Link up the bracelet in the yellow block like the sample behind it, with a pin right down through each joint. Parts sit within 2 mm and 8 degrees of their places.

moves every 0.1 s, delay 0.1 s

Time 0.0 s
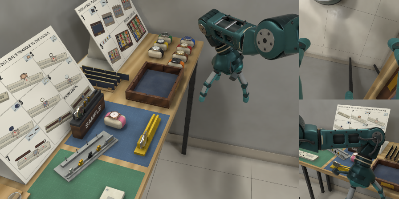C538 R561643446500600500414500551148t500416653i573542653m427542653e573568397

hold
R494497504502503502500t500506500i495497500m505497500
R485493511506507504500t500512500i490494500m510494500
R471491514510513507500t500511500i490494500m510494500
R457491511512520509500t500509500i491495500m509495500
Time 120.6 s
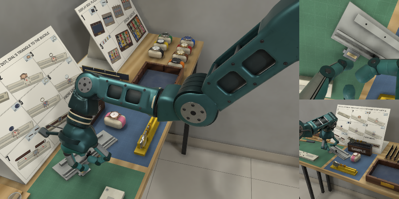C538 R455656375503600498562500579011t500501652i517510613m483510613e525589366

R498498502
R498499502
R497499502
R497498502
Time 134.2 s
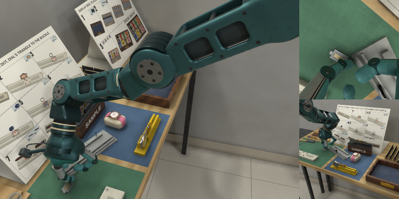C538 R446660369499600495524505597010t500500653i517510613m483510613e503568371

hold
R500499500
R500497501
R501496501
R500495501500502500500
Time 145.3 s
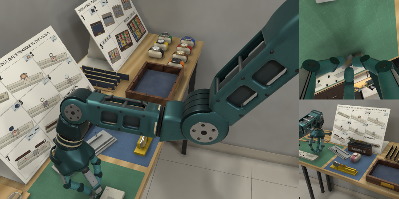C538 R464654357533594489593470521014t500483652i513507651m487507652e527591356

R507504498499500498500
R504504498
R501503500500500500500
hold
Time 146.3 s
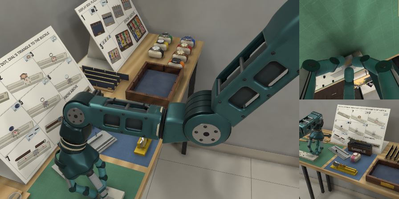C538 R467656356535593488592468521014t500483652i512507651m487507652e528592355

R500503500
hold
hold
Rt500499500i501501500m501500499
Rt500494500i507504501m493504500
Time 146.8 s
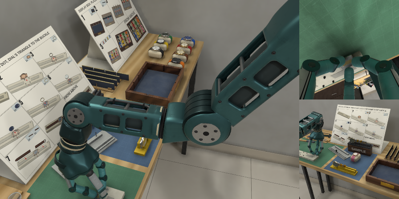C538 R467656356535593488592468521014t500483651i512507651m487507652e528592355

Rt500490501i512507502m489507501
Rt500489501i512507502m488507501
Rt500494501
Ri506503501m497502500
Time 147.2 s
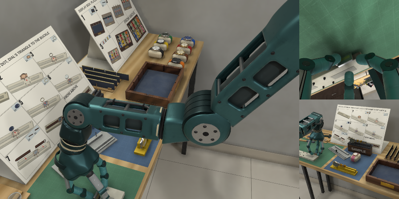C538 R467657356535593488592468521033t500474652i520512652m479512652e528592355

hold
Ri504502501
hold
hold
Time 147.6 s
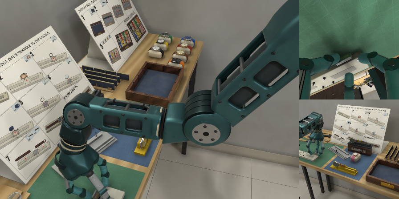C538 R467657356535593488592468521040t500471653i525514652m476514652e528592355

R501500500
R502499500
Ri502501501
R501499499i500500501
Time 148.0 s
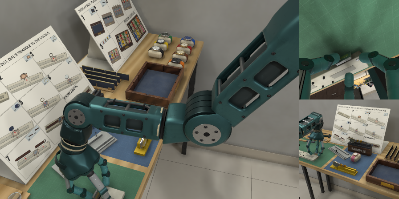C538 R467657356536593488592467521041t500471653i526515652m476514652e528592355

R501499499i498499500
R502499500
hold
R501500500
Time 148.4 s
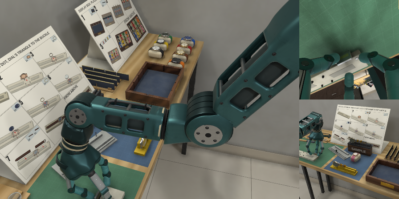C538 R468656356535593488592467521041t500471653i525515653m476514652e529592355

R501500499
hold
hold
hold
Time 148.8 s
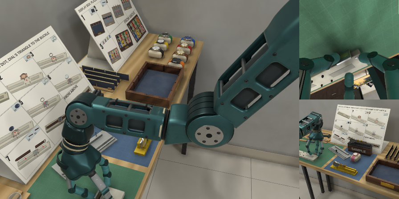C538 R468656356535593488592468521041t500471653i525514653m476514652e529593355

R501500500
hold
hold
hold
hold
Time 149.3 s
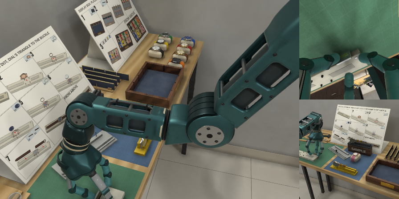C538 R469656356535593488592468521041t500471653i525514653m476514652e530593355

R499499500
R497497501
R496494501
R496491501
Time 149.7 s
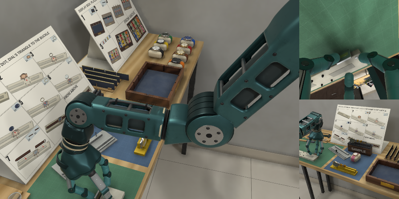C538 R468656356535593488592468521040t500471653i525514653m476514652e529593355

R496489501
R496489501
R497493501500499501500
R498497500500498501500
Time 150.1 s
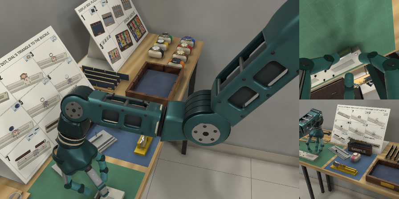C538 R467652356535593488592468521040t500471653i525514653m476514652e527592355

R500499499500497502500
R500499498500496503500
R500500498500493504500
R499499498500490506500t500503500i497498500m502499501
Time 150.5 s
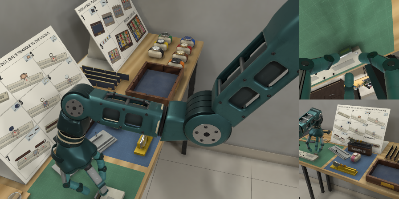C538 R466650356533594489592470525040t500471653i525514653m476514652e528592355

R499499497499487508500t500509500i492495500m507496501
R498499496499485509500t500504500i497498499m502499500
R498500497499484510500t500504499i494497498m505497498
R499501497499484510500t500502500i497498500m503498500
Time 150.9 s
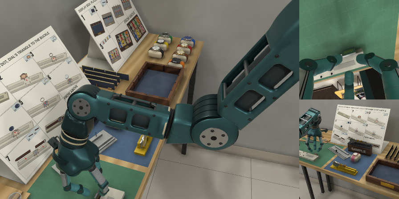C538 R465650355525597493590479539032t500477653i521512653m479512653e532594354

R499502498499484510500t500505500i497498500m504498500
R500504499500485510500i497498501m503498501
R500504499500490507500t500502499i498499499m502499499
R500503499500495503500t500503499i495497498m505497498
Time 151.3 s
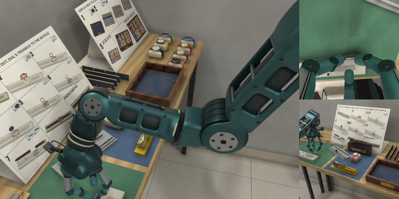C538 R464651354512599497580493560023t500481653i517510652m482510653e537596354

Rt500501499i498499499m502499499
R500501500t500503499i497498499m504498499
R500501500
hold
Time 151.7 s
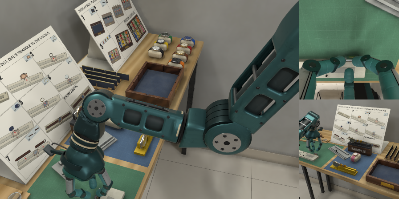C538 R464652354507600498575496566016t500484651i513508651m486508651e538597354

hold
Rt500498502i503502502m497502502
hold
Rt500498501
hold
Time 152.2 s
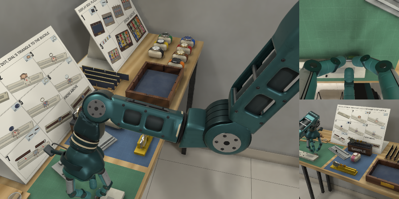C538 R464652354507600498575496566016t500483652i514508652m486508652e538597354

hold
R500501502
R501502504
R502504505
R502505504
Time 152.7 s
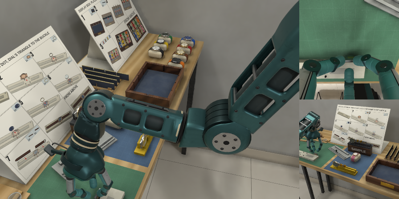C538 R464652354507600498575496566018t500483652i515509653m485509653e538597354

R501507502
R500508500
R500507500
R500505500
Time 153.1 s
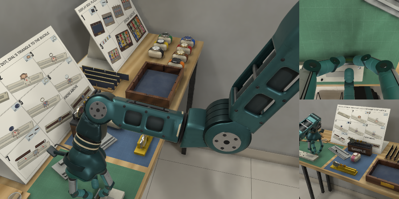C538 R465655356507600498575496565018t500483652i515509653m485509653e538597355

R500503500
R500502500
hold
hold
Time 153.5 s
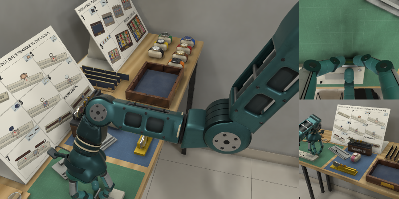C538 R465657356507600498575496566018t500483652i515509653m485509652e538597355

hold
R499501500t500502500i498499500m501499500
Rt500503499i495497498m504498498
R499502500t500503499m505497498
Rt500503499
Rt500499501i502501501m499501502
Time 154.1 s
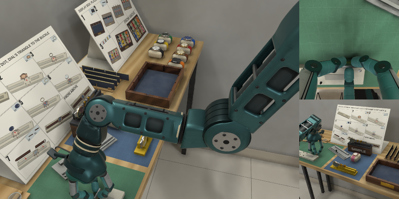C538 R465657356507600498575496566011t500485652i511506651m488507651e538597355

hold
Rt500503501m497502502
Rt500505500
Rm497502501
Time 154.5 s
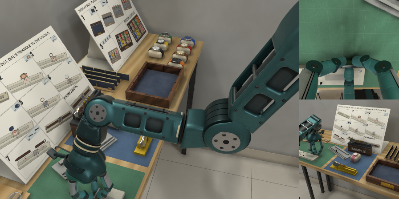C538 R464657356507600498575496566012t500485653i513507652m488507652e538597355

Rt500506500
Rt500502499i497498499m503498499
Ri496498498
Rt500502498i495497498m505497499
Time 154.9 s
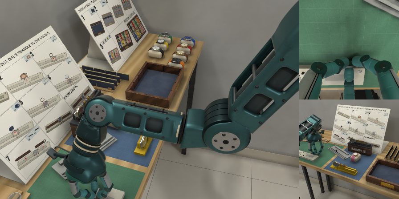C538 R464657356507600498575496566008t500490653i512507652m488507652e538597355

R500500501
R499498501
R499497501i498499499
R498496500i499500500
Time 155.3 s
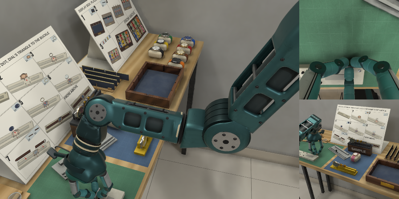C538 R464657356507600498575496566006t500491652i510506651m489507653e538597355

R497495501
R497494502
R497494504
R496494504i498500499m505497497
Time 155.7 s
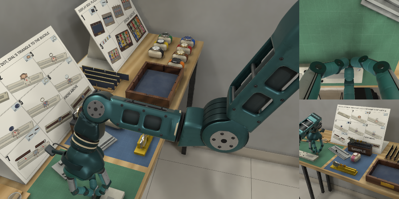C538 R463655356507600498575496566007t500491652i510506652m489507653e537596355

R497496503i498500499
Ri498501499
Ri498501500
Ri499501500m505496497
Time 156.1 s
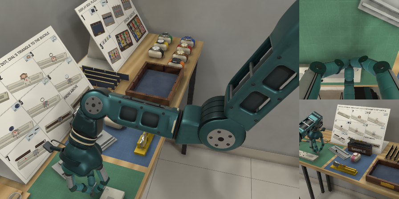C538 R462653358507600498575496566006t500491652i510506651m489507652e536596356

Ri498501500
Ri498501499
Ri498501499
R500499502i498501500
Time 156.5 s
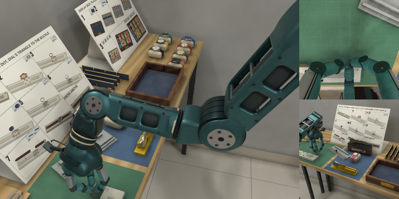C538 R462653358507600498575496566006t500491652i510506651m489506652e536596356

R501499504i498501500
R503498507i498501500
R505498510i498501499
R506497514i498501499
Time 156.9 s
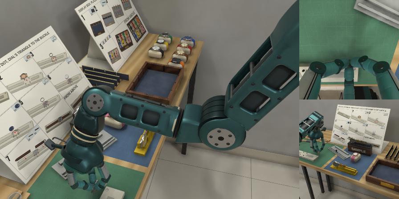C538 R463653360507600498575496566006t500491652i510506652m489506652e536596356

R508497517i498501499
R510496524500501500500i498501500
R513496531500502500500i498501500m505496497
R515495536500502500500i498501500m505496497
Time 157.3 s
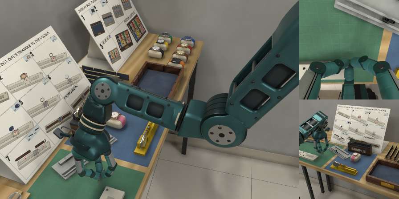C538 R467651369507600498576496565006t500491652i510506652m489506652e538596358

R515495537500502500500i498501499m505496497
R515496538501502500500i498501499m505496497
R516497538501502500500i498501499m505496497
R518497537501502500500i498501500m505496498
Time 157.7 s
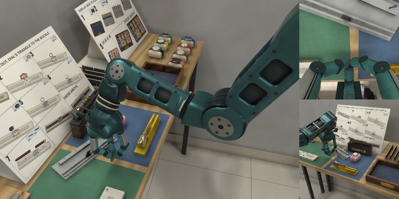C538 R473649383506600498578497563006t500491652i510506651m489506652e541596363

R518497536501502500500i498501500m505496497
R518497536501503501500i498501500m505496497
R520498536i498501499m505496497
R522499535500502500500i498501499m505496497
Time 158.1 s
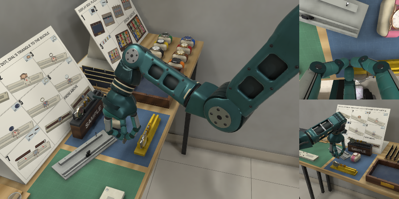C538 R482648401505600498580497559006t500491652i510506652m489506652e543596369

R523499534500502500500i498501499m505496497
R523499532501502500500i498501500m505496498
R524499530501502500500i498501500m505496497
R522499524501502500500i498501500m505496498
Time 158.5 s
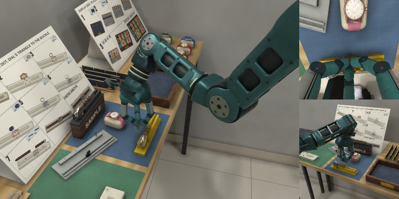C538 R491648415504600498582498557006t500491652i510506652m489506652e545595375

R519500517i498501499m505496497
R515501511i498501499m505496497
R511502506i498501499m505496497
R508503502i498501499m505496497
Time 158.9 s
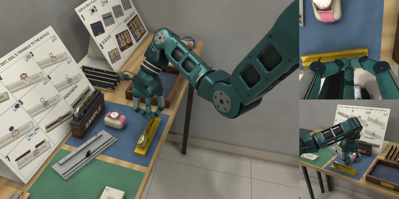C538 R499648422504600499583498556006t500491652i510506651m489506652e548594378

R505504501i498501500m505496497
R503503501i498501500m505496497
Ri498501500m505496497
Ri498501499m505496497
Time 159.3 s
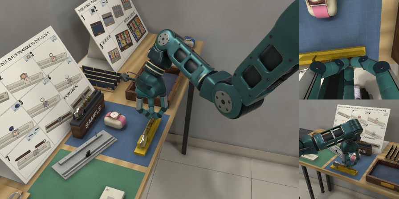C538 R501649423504600499583497556006t500491652i510506652m489506652e549595378

Ri498501499m505496497
Ri498501499m505496497
Ri498501500m505496498
Ri498501500m505496497
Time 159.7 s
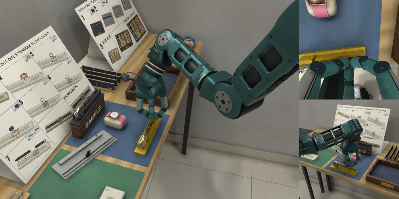C538 R501649423504600499583497556006t500491652i510506651m489506652e549595378

R500501499i498501500m505496497
R499502498i498501499m505496497
R499503498i498501499m505496497
R500503498i498501499m505496497
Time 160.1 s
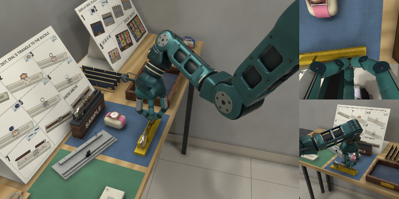C538 R501650422504600499583497556006t500491652i510506652m489506652e549595377

R500503499i498501500m505496498
R500502499i498501500m505496497
Ri498501500m505496497
R500501500i498501499m505496497
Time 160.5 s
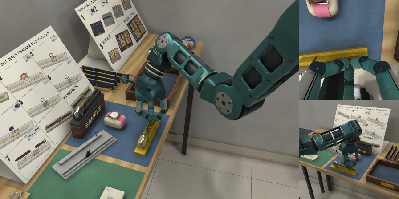C538 R501651422504600499583497556006t500491652i510506652m489506652e549595377

R500501500i498501499m505496497
Ri498501499m505496497
Ri498501500m505496497
Ri498501500m505496497
R500502500i498501500m505496497
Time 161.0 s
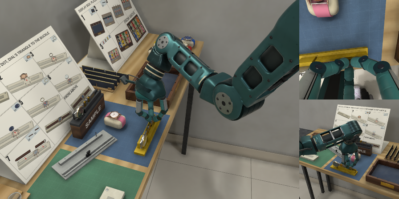C538 R501651422504600499583497556006t500491652i510506651m489507652e549595377

Ri498501499m505496497
R499502499i498501499m505496497
R499502498i498501499m505496497
R499502497i498501500
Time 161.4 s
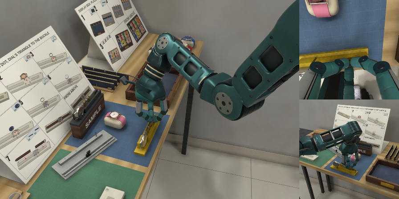C538 R501652422504600499583497556006t500491652i510506651m489507652e549595377

R499501496i498501500
R499500494i498501500
R499500495i498501500
Ri498501500
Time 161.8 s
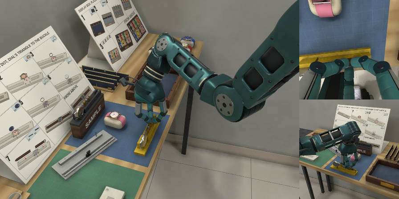C538 R500652420504600499583497556006t500491652i511506652m489506652e550596376

Ri497501500
Ri497501499
Rt500501500i497501499
Ri499501500m502498499
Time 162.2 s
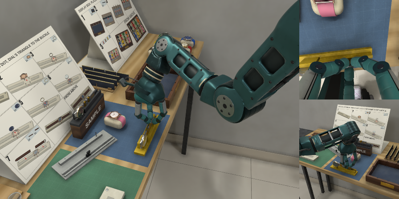C538 R500652420504600499583497556006t500491652i511506652m489506652e550596375

Rt500500499m501500500
Rt500499500i501501500m499500500
R500501499t500498500i502501500m499501500
Rt500497500i503501500m498501499
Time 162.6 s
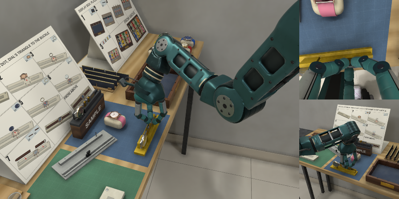C538 R500652420504600499583497556007t500491651i511506652m488507653e550596375

Rt500496500i503502500m498501499
Rt500492500i506504500m495503499
Rt500493501m496502501
Ri503502501m498501501
